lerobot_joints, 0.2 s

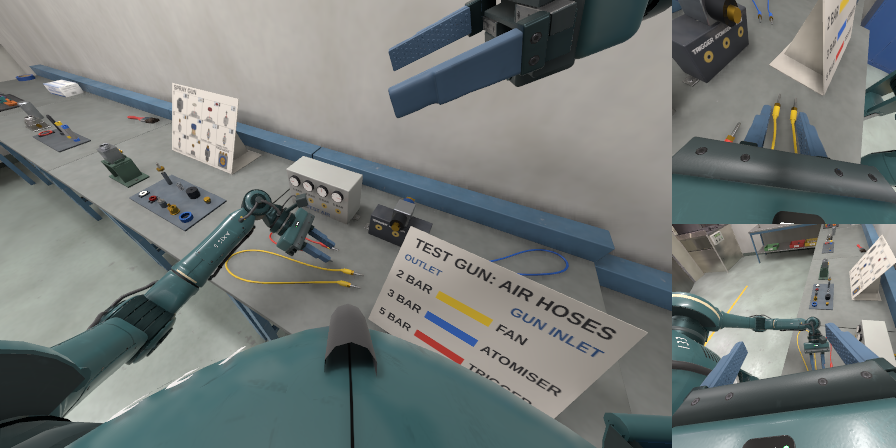R joints 93 53 -52 121 -57 60 -8, 345 -46 520, 11 88 -45, 99 -11 3, 110. L joints 33 23 -34 83 -93 83 -72, 455 42 99, -17 -80 -58, -98 20 1, 36. Torso joints 505. Base. Head 3 47. Camera 109 4 573, 68 3 -73, 5 -100 0
{"right_j1.pos": 93.4, "right_j2.pos": 53.1, "right_j3.pos": -51.8, "right_j4.pos": 121.3, "right_j5.pos": -57.5, "right_j6.pos": 60.0, "right_j7.pos": -7.7, "right_grip.pos": 100, "left_j1.pos": 32.7, "left_j2.pos": 22.6, "left_j3.pos": -34.0, "left_j4.pos": 82.9, "left_j5.pos": -92.6, "left_j6.pos": 82.8, "left_j7.pos": -71.8, "left_grip.pos": 33, "t1.pos": 505.4, "forward.pos": 0.0, "left.pos": 0.0, "turn_left.pos": 0.0, "pan.pos": 2.6, "tilt.pos": 47.0}

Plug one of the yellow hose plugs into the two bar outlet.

{"right_j1.pos": 93.4, "right_j2.pos": 53.0, "right_j3.pos": -51.8, "right_j4.pos": 121.3, "right_j5.pos": -57.5, "right_j6.pos": 59.9, "right_j7.pos": -7.7, "right_grip.pos": 100, "left_j1.pos": 31.8, "left_j2.pos": 19.2, "left_j3.pos": -35.8, "left_j4.pos": 79.3, "left_j5.pos": -95.4, "left_j6.pos": 80.1, "left_j7.pos": -75.2, "left_grip.pos": 33, "t1.pos": 505.6, "forward.pos": 0.0, "left.pos": 0.0, "turn_left.pos": 0.0, "pan.pos": 2.7, "tilt.pos": 46.9}
